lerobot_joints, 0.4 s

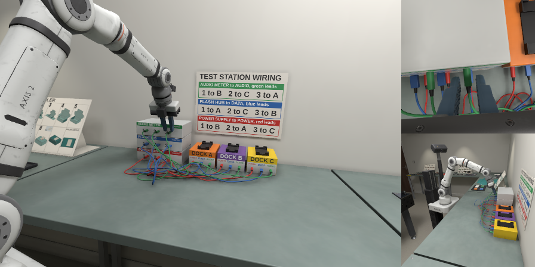R joints -3 22 90 4 44 -9, 694 49 168, 41 7 -91, 17 -99 0, 21. Torso joints 400. Base. Camera -42 -416 324, 90 39 -20, 40 -92 4
{"j1.pos": -3.4, "j2.pos": 22.3, "j3.pos": 89.8, "j4.pos": 4.1, "j5.pos": 43.6, "j6.pos": -8.8, "grip.pos": 19, "t1.pos": 400.1, "forward.pos": 0.0, "left.pos": 0.0, "turn_left.pos": 0.0}

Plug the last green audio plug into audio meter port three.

{"j1.pos": 0.7, "j2.pos": 15.8, "j3.pos": 90.8, "j4.pos": 5.5, "j5.pos": 50.5, "j6.pos": -13.3, "grip.pos": 54, "t1.pos": 400.1, "forward.pos": -0.1, "left.pos": 0.0, "turn_left.pos": 0.0}
